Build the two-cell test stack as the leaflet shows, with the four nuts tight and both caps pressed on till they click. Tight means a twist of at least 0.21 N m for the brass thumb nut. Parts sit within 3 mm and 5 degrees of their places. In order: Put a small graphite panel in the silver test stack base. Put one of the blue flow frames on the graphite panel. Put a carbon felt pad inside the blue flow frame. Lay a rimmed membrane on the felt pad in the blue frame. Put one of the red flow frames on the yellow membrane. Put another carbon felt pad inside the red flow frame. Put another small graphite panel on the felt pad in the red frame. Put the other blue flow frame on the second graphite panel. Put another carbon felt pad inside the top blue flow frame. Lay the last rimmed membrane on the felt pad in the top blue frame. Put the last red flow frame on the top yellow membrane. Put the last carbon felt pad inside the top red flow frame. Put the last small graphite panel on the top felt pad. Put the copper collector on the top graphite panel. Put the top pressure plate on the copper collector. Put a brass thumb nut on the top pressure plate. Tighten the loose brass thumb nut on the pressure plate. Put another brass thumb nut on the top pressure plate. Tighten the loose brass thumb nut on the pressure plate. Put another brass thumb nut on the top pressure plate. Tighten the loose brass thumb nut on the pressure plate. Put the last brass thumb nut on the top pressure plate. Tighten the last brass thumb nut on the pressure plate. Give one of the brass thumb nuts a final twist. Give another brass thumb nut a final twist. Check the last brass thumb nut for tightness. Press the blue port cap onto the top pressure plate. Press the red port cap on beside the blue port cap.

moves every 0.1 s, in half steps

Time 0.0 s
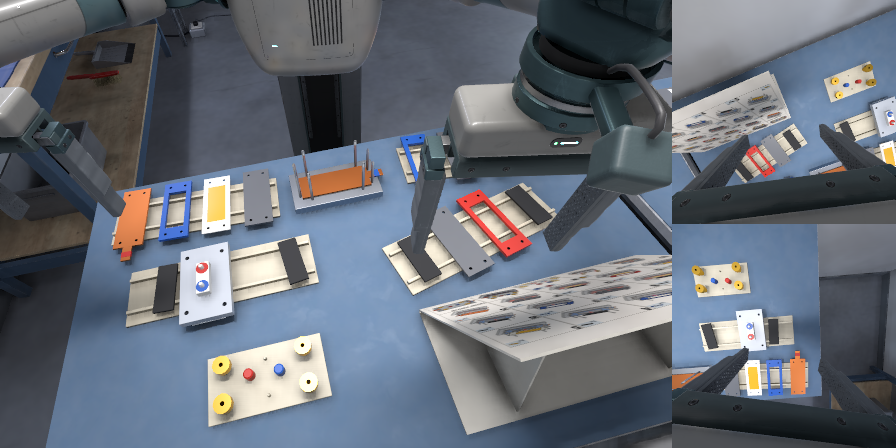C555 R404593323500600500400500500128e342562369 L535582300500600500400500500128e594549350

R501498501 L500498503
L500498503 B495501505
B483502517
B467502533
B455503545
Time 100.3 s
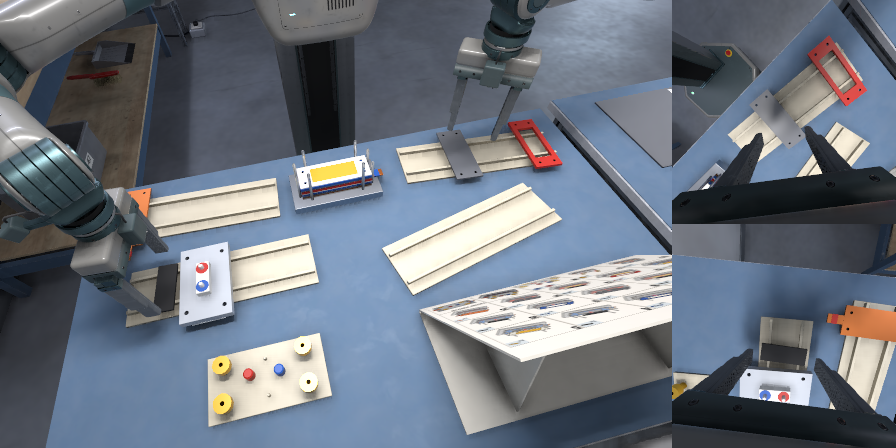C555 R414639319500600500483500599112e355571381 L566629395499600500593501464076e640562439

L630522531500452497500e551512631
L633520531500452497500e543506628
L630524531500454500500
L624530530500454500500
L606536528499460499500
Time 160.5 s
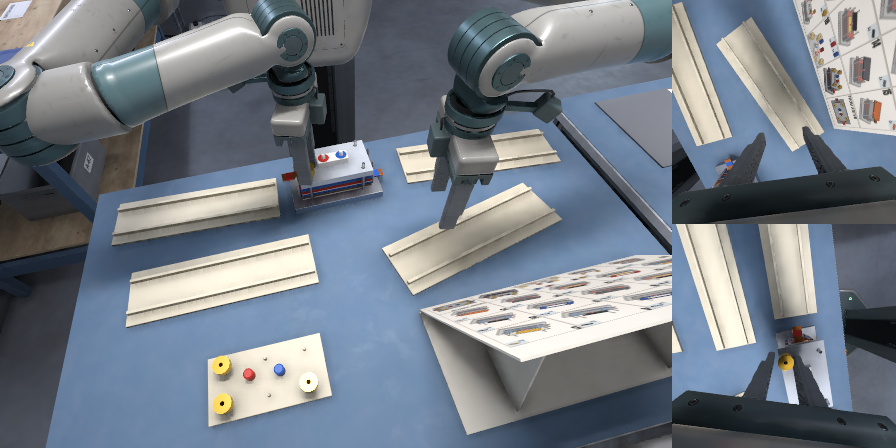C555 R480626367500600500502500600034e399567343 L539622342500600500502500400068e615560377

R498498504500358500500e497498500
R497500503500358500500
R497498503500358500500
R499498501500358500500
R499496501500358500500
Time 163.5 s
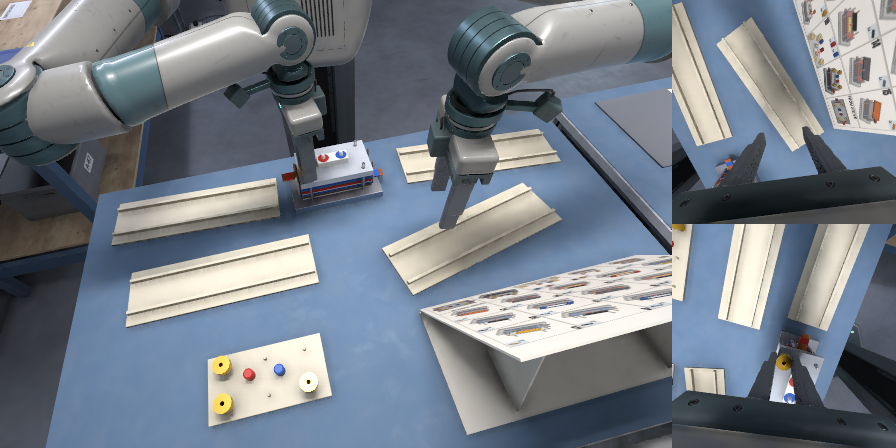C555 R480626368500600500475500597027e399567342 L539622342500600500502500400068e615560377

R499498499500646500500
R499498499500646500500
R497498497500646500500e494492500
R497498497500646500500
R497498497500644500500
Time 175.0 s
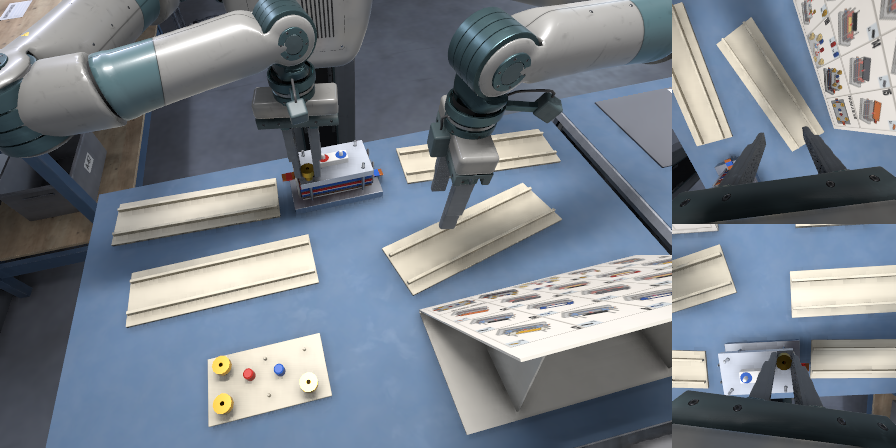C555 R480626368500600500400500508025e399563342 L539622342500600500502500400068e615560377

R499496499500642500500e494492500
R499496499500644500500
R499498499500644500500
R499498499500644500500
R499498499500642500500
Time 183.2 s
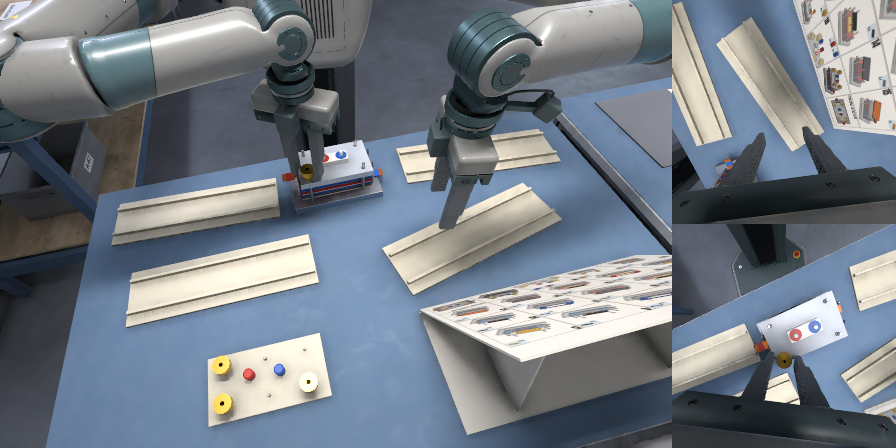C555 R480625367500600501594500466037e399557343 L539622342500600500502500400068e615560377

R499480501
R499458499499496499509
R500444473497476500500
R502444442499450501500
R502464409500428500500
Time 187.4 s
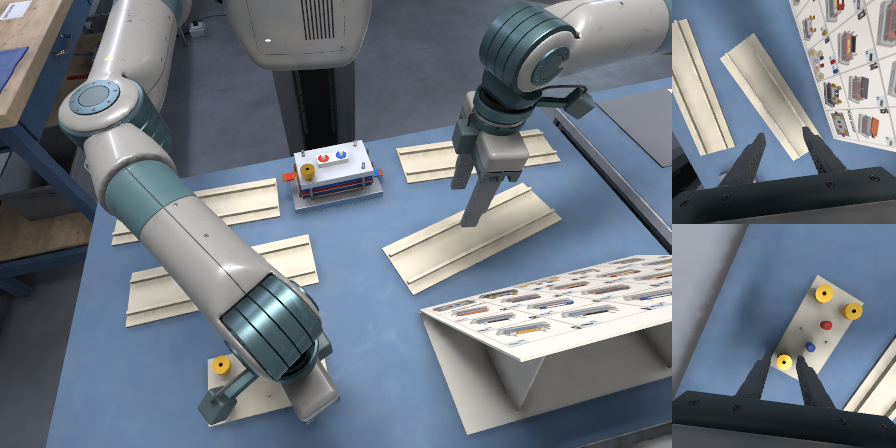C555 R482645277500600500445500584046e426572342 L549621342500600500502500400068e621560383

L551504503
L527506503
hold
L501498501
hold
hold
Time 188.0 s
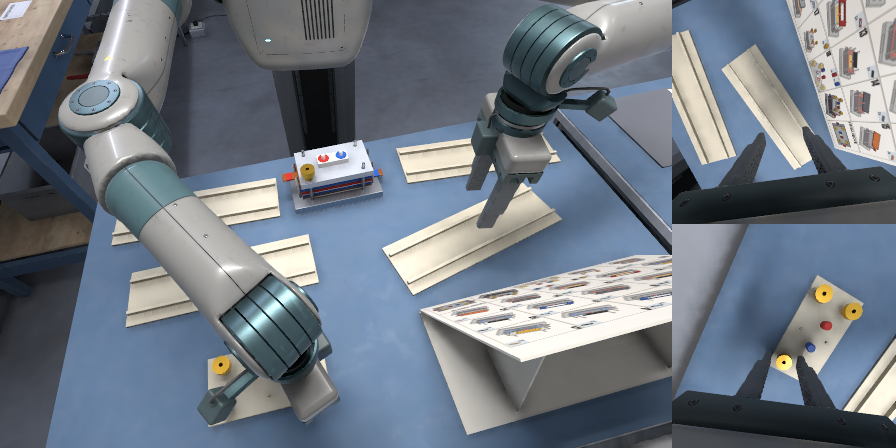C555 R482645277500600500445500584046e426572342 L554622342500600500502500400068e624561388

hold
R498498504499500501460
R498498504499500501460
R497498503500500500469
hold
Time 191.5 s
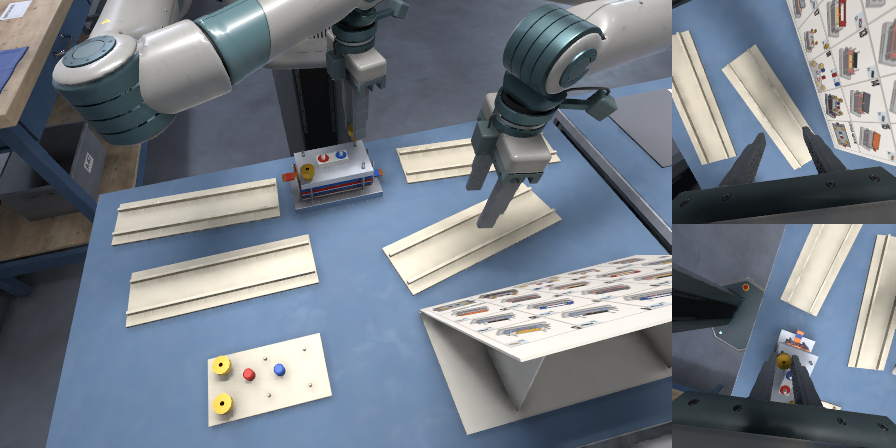C555 R503620389500600500541500409025e433560343 L554622342500600500502500400068e624561388

hold
hold
hold
R498500504
R498502507
hold
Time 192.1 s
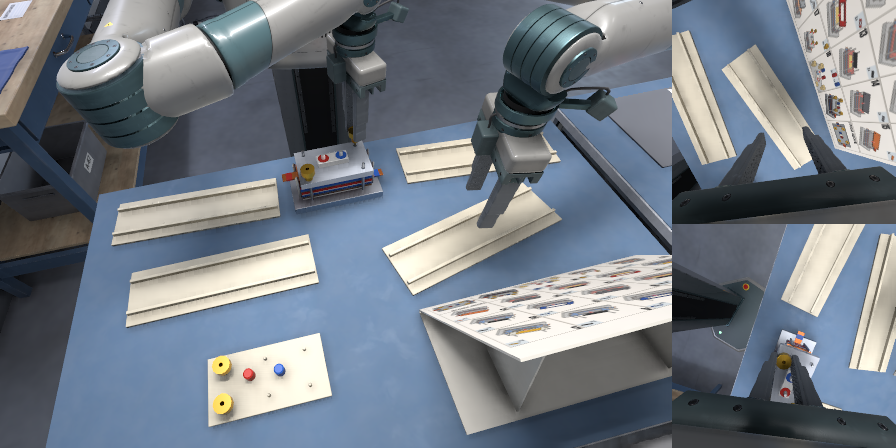C555 R503621389500600500542500409025e433561343 L554622342500600500502500400068e624561388

R498502507
R498502504
R498504504
R497508503
R497510503
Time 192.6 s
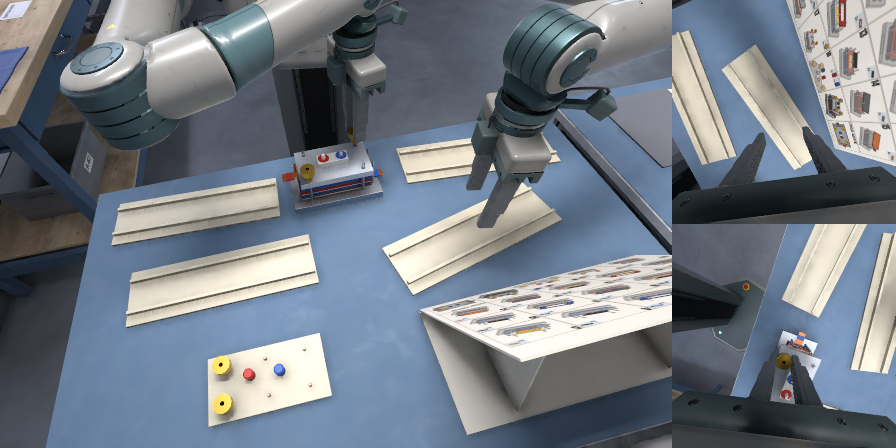C555 R503623389500600500542500409025e434562343 L554622342500600500502500400068e624561388

R497512503
R497512506
hold
hold
hold
R497502503500548500500
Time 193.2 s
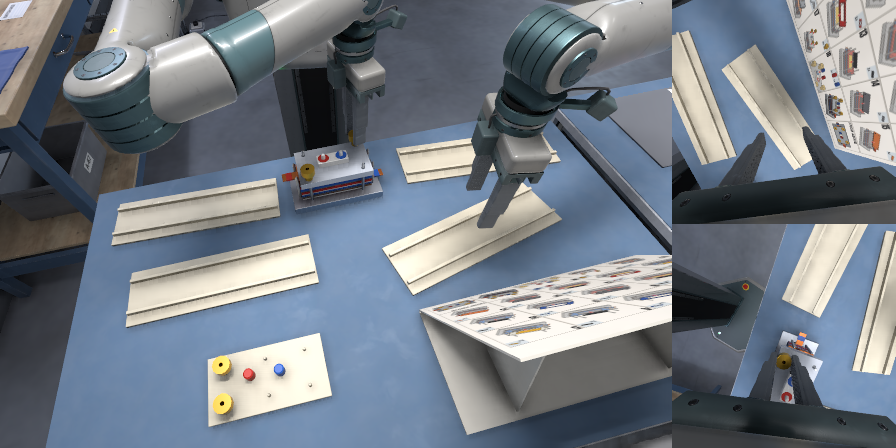C555 R503624390500600500542500409025e434563343 L554622342500600500502500400068e624561388

R497502503500594500500
R497502503500630500500
R497502503500640500500
R497502503500642500500e497490500
R497502503500642500500
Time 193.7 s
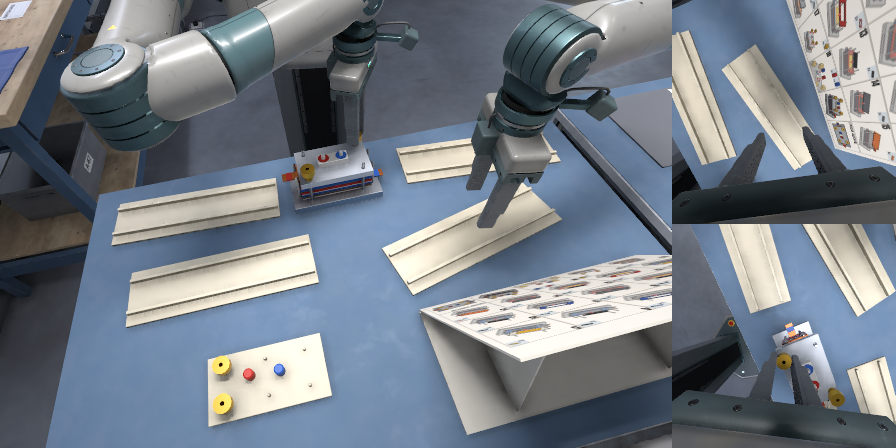C555 R503624390500600500460500408025e434562343 L554622342500600500502500400068e624561388

R497502503500642500500
R497502503500644500500
R497502503500644500500
R497502503500644500500
R497502503500644500500
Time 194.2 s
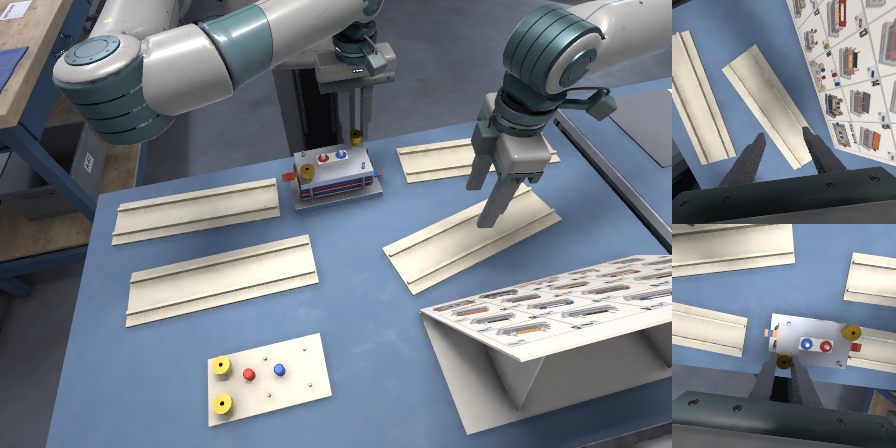C555 R503624389500600500400500490025e433559343 L554622342500600500502500400068e624561388

R497502503499644499500
R497502503499644499500
R498502504499642499500e497488500
R498500504500642500500
R498500504500644500500
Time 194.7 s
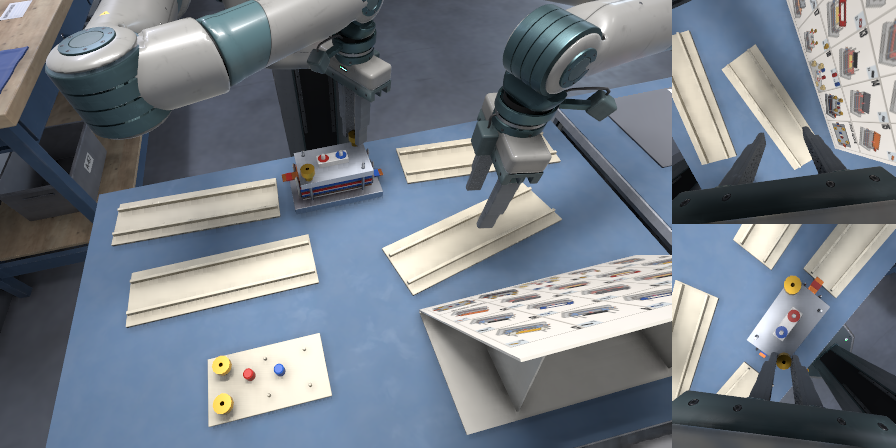C555 R503624389500600500442500582025e433557343 L554622342500600500502500400068e624561388

R498500504499644499500
R498500504499644499500
R498500504500644500500
R498500504500644500500
R497500503500642500500
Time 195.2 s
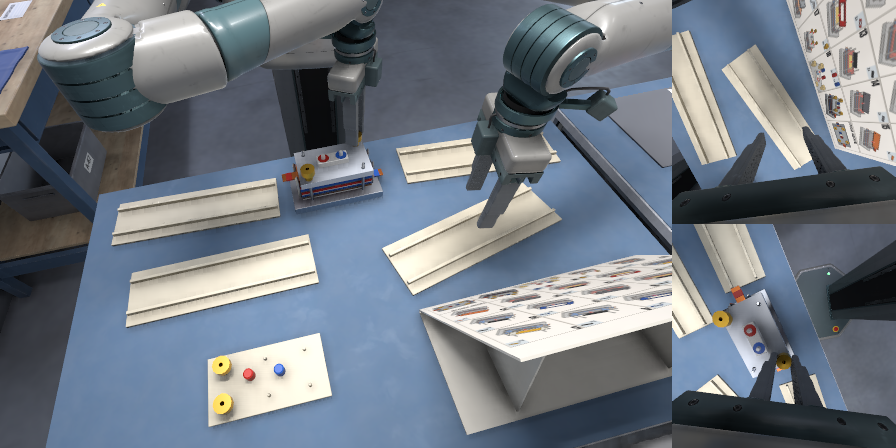C555 R503624390500600500544500590025e433555343 L554622342500600500502500400068e624561388

R498500504500642500500
R498500504500642500500
R498500504500642500500e499482501
R500500503500642500500
R500500503500642500500
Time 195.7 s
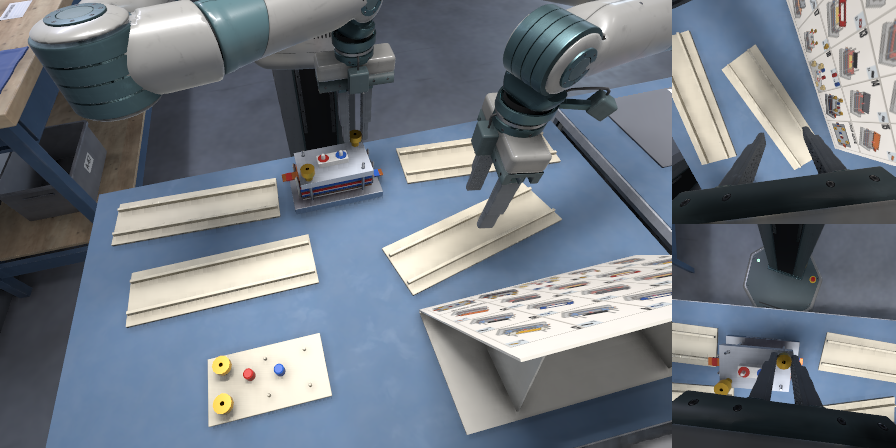C555 R503624390500600500600500506025e433551343 L554622342500600500502500400068e624561388

R498500504500640500514
R498500504500576500509
R497500503500484500500
R499500501500406500500
R497500500500370500500
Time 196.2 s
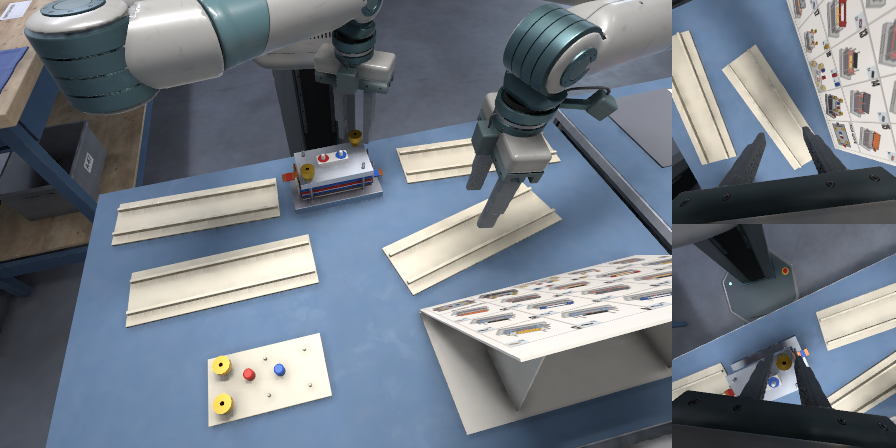C555 R503625390500600500596500474039e433550343 L554622342500600500502500400068e624561388

R499502501500360500500
R497500503499358499505
R497500503499358499500
R499500501499358499500
R499500501500358500500
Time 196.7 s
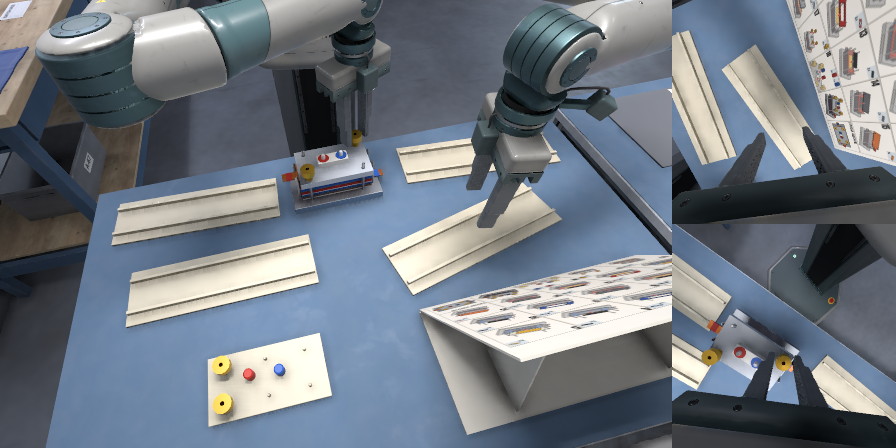C555 R503625390500600500571500571034e433554343 L554622342500600500502500400068e624561388

R500502503500358500500
R500502503500358500500e499510499
R499500501500358500500
R499498501500358500500
R499498501500358500500
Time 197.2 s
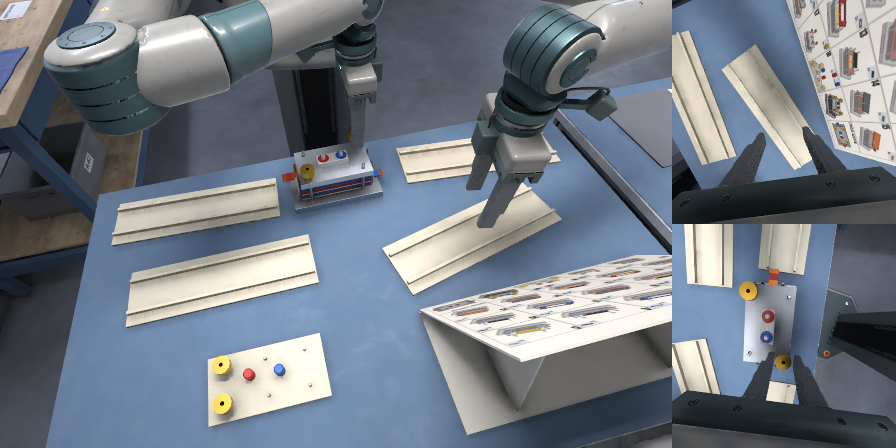C555 R503625390500600500473500596034e433556343 L554622342500600500502500400068e624561388

R499500501500358500500
R499500501500358500500
R499498501499358499500
R499498501499358499500
R497500503500358500500
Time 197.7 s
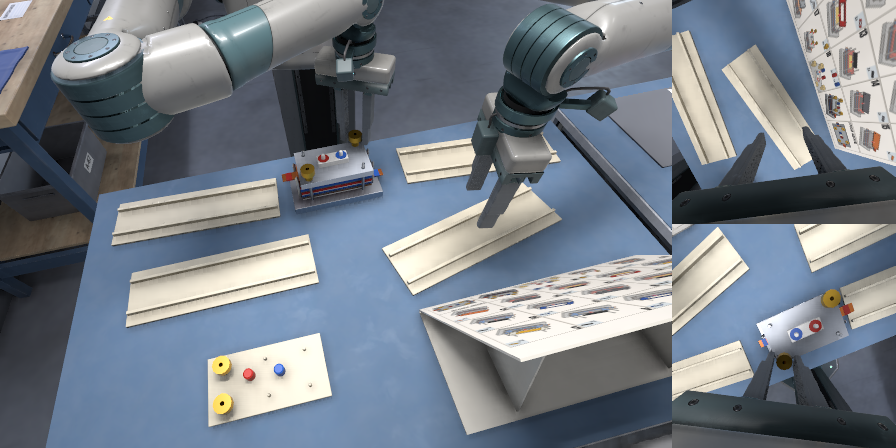C555 R503625390500600500403500523034e433559343 L554622342500600500502500400068e624561388

R497500503500358500500
R499500501500358500500
R499498501500358500500
R499498501499358501500e503502500
R497498503497358500500
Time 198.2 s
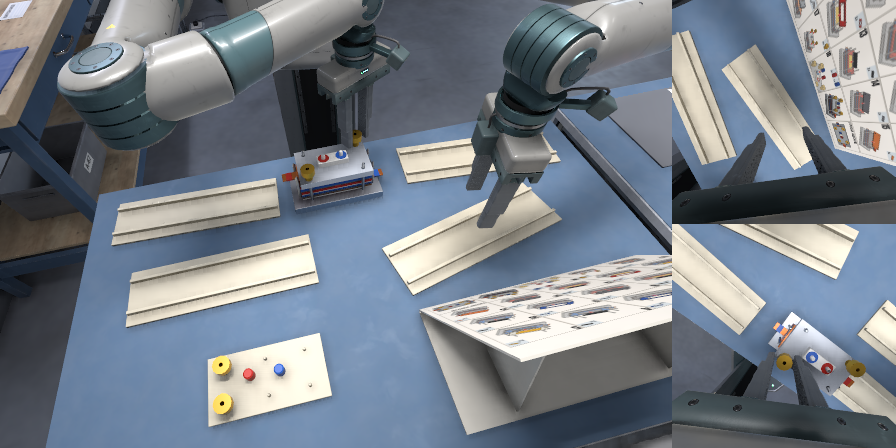C555 R503626390500600500432500427034e433562343 L554622342500600500502500400068e624561388

R497498503499358499500
R497498503500358500500
R499498501500358500500
R499498501500400500466
R497500503500488500500
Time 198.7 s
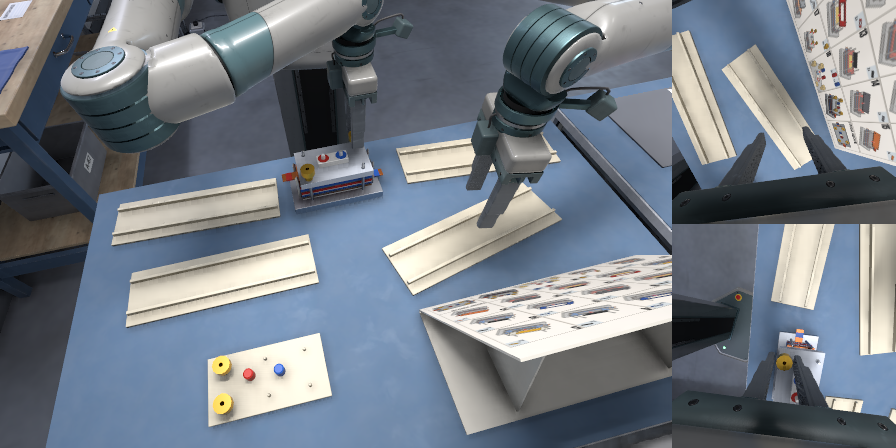C555 R503626390500600500526500403027e433563343 L554622342500600500502500400068e624561388

R496498504500572500500
R496498504500622500500
R496498504500640500500
R497498503500644500500
R497498503500644500500
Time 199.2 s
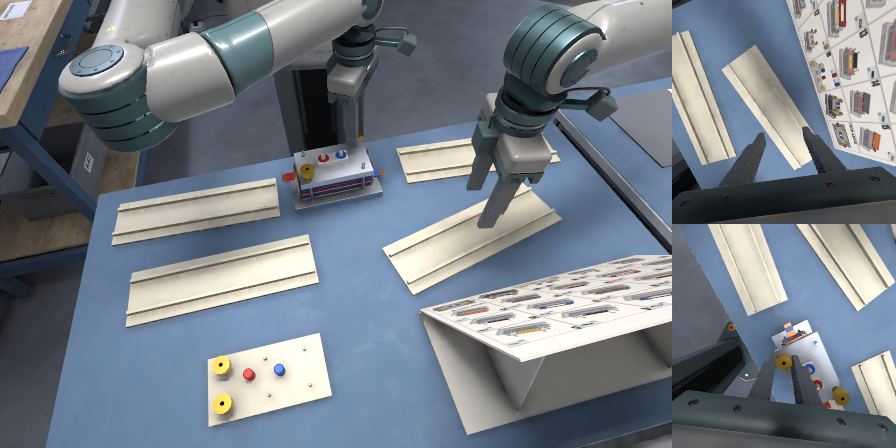C555 R503626390500600500453500412026e433562343 L554622342500600500502500400068e624561388

R497498503500644500500e501488501
R497498503500644500500
R497498503500644500500
R497498503500644500500
R497498503500642500500
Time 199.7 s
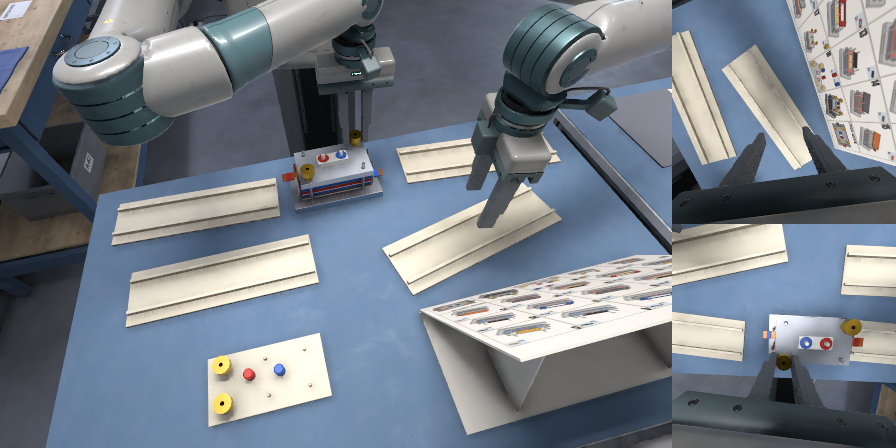C555 R503626390500600500400500498026e433560343 L554622342500600500502500400068e624561388

R497498503500642500500e497486500
R497498503500642500500
R498496504500642500500
R498496504500642500500
R498496504500642500500
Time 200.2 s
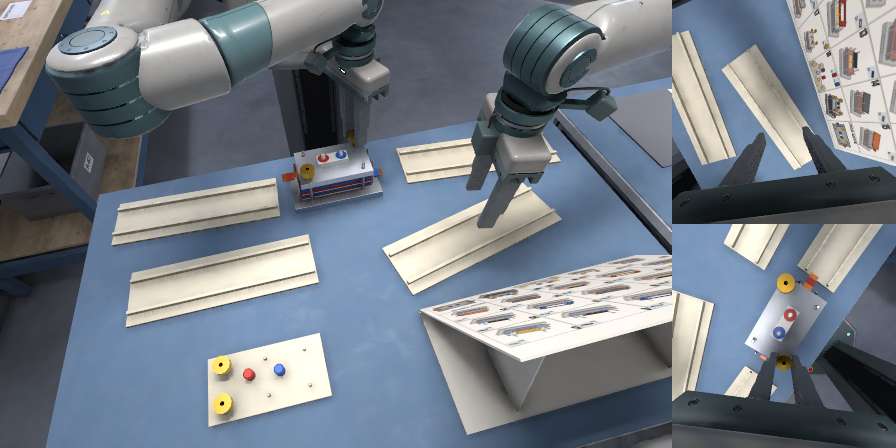C555 R503626390500600500450500586026e433557343 L554622342500600500502500400068e624561388

R498496504500644500500
R498496504500644500500
R498496504500642500500
R498496504500642500500
R500496503500642500500
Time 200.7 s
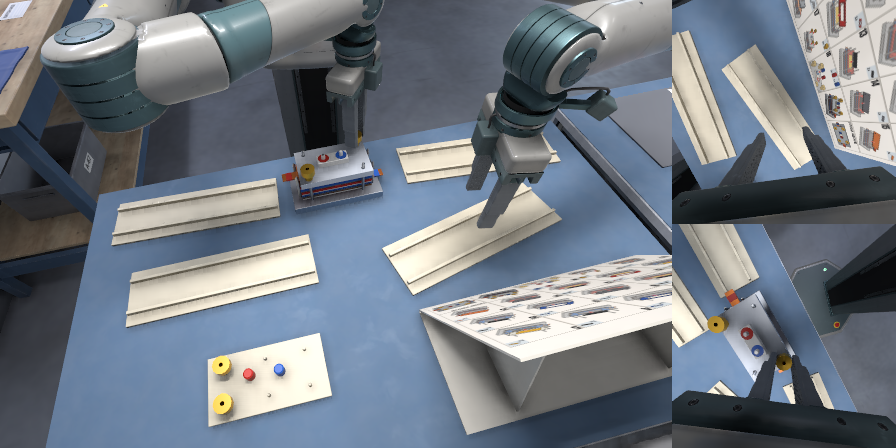C555 R503626389500600500551500586026e433555343 L554622342500600500502500400068e624561388

R500496503499642499500
R500498503499642499500e499482501
R500496503499642499500
R500496503500642500500
R498496504500642500500
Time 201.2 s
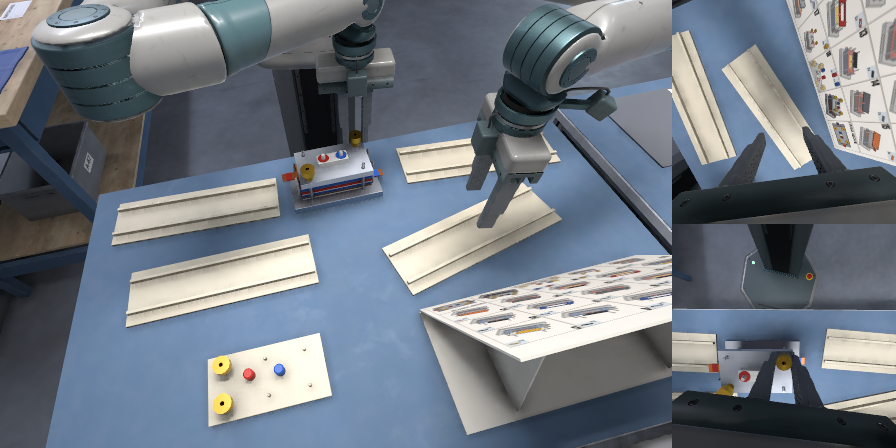C555 R503626389500600500600500497026e433551343 L554622342500600500502500400068e624561388

R500496506500632500500
R500496506500592500500
hold
hold
hold
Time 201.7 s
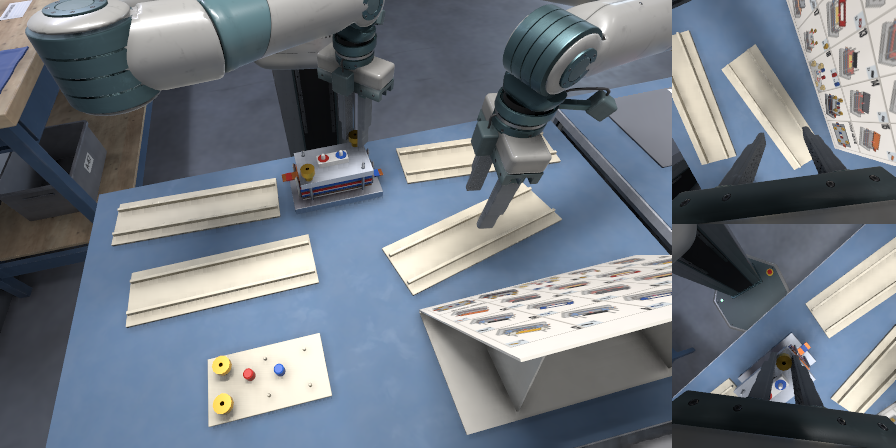C555 R503626389500600500580500440026e433550343 L554622342500600501502501400068e624561388

hold
R500496506499492499515
R498496504500452500508
R497498500500408500500
R496500498500374500500
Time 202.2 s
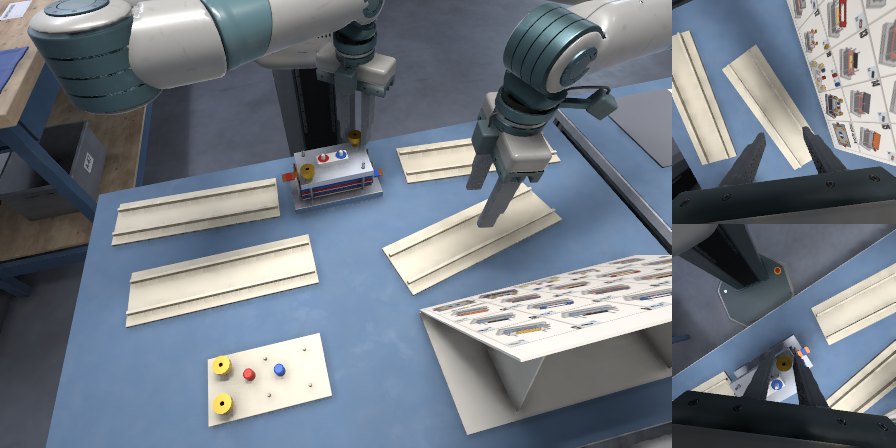C555 R503625390500600500592500460034e434550343 L554622342500600500502500400068e624561388

R497500500500362500500
R499500501500358500500
R499500501500358500500
R499500501500358500500
R497498500500358500500
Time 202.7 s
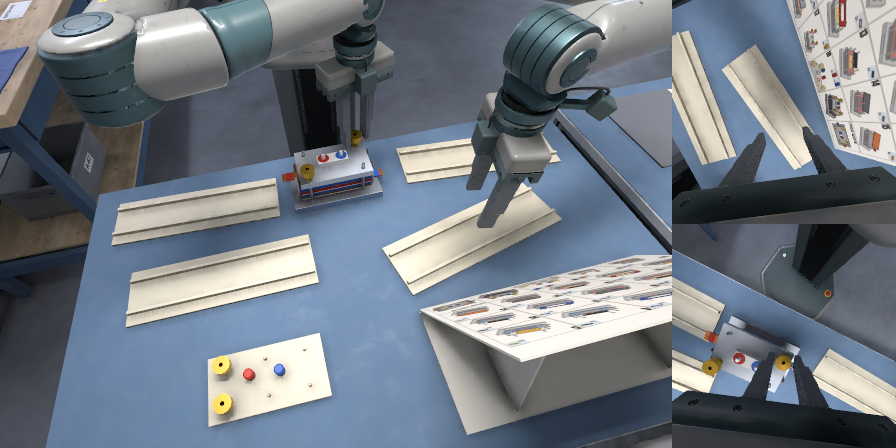C555 R503626390500600500581500559034e433554343 L554622342500600500502500400068e624561388

R497498500500358500500
R499498501500358500500e494510497
R497498503500358500500
R498498504500358500500
R497498503500358500500
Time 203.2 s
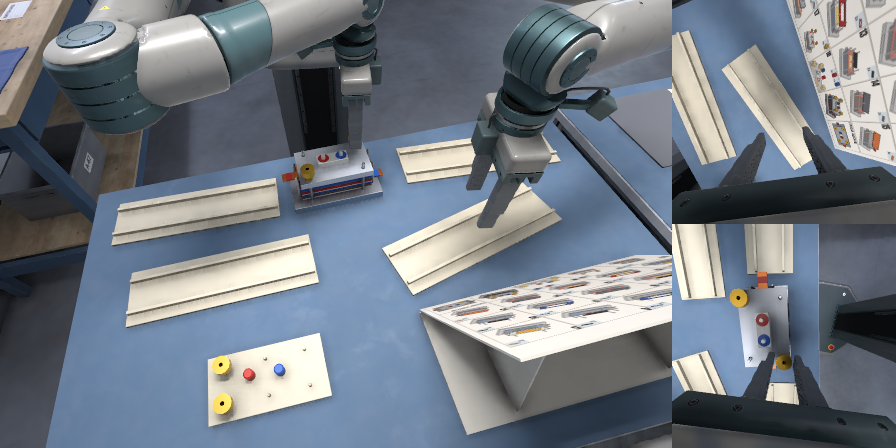C555 R503626390500600500488500599034e433556343 L554622342500600500502500400068e624561388

R497498503500358500500
R497498500500358500500
R497498500500358500500
R499498501500358500500
R497498503500358500500
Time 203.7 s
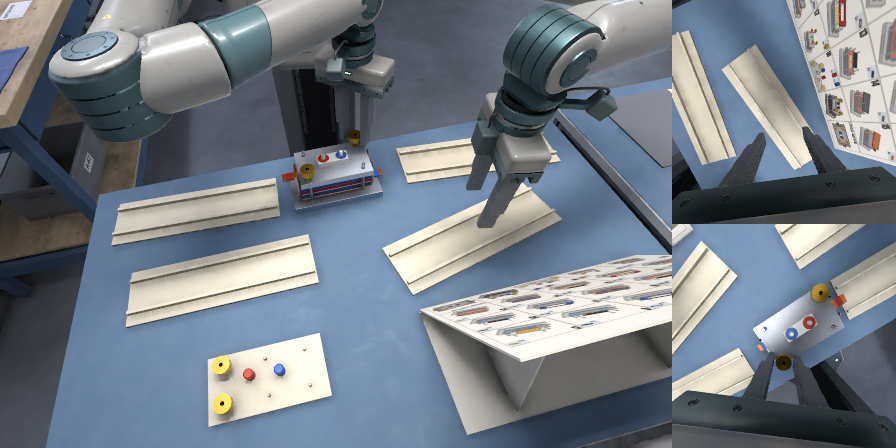C555 R503626389500600500407500538034e433559343 L554622342500600500502500400068e624561388

R498498504500358500500
R500498503500358500500
R500498503500358500500e500504500
R499498501500358500500
R499498501500358500500
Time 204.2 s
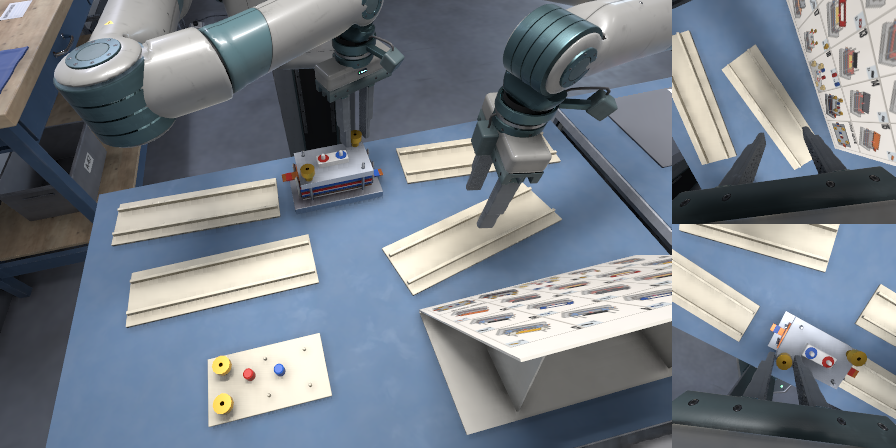C555 R503625390500600500422500438034e433560343 L554622342500600500502500400068e624561388

R497500503500358500500
R497500503499358499500
R497498503499358499500
R497498500499360499465
R499498501499424501500
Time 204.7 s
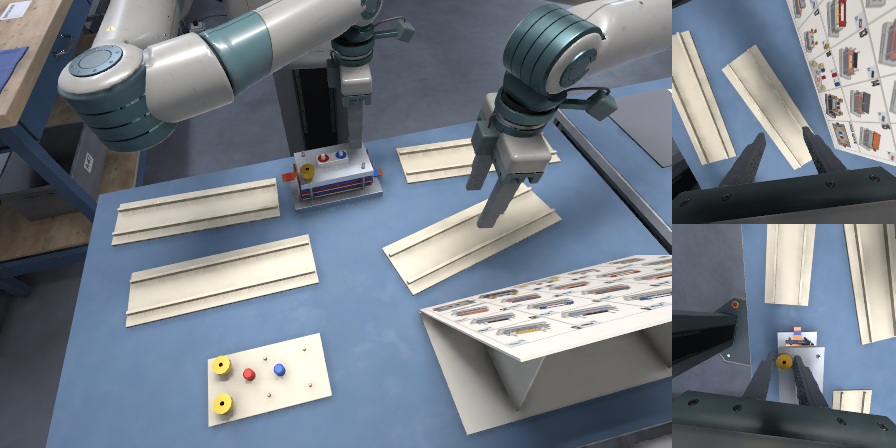C555 R503625390501600500516500401033e433562342 L554622342500600500502500400068e624561388

R500498500499516501500
R499498501499594501500
R499498501500630500500
R499498501499640499500
R499498501499642499500
